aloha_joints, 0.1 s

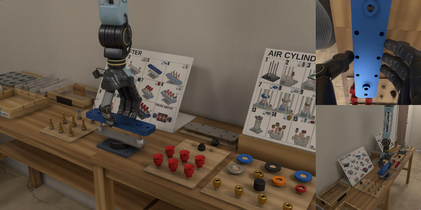R joints 1 70 1 107 -11 3 14, 607 -2 898, 0 0 -100, 100 -5 0, 55, tips 0 -41 176, 30 37 178, 0 37 178, -30 38 178. Torso joints 867. Base. Camera -279 -722 1381, 79 50 -36, 53 -85 -1
[0.014, 1.230, 0.011, 1.868, -0.198, 0.049, 0.242, 0.36, 0.000, -0.041, 0.176, 0.030, 0.037, 0.178, 0.000, 0.037, 0.178, -0.030, 0.038, 0.178, 0.867, 0.000, 0.000, 0.000]

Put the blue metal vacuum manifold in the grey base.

[0.013, 1.239, 0.011, 1.862, -0.198, 0.045, 0.242, 0.26, 0.000, -0.023, 0.172, 0.030, 0.027, 0.176, 0.000, 0.027, 0.176, -0.030, 0.028, 0.176, 0.867, 0.000, 0.000, 0.000]
